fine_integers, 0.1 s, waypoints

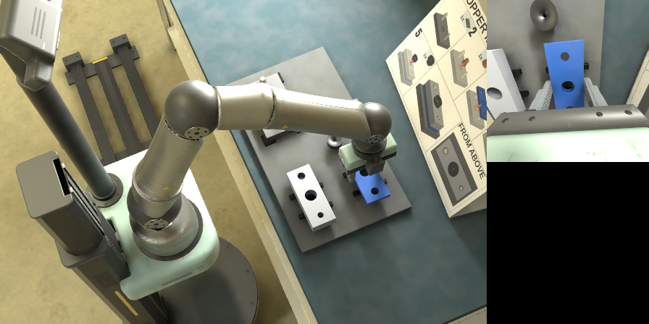R 484 -108 53, 0 0 -100, 100 -1 0, 54. Camera 103 -689 1561, 9 43 -90, 92 -38 -9
48381,-10801,5269,-22303,-22110,7,5365

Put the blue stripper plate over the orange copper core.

48050,-10042,6745,-22229,-22185,6,4322
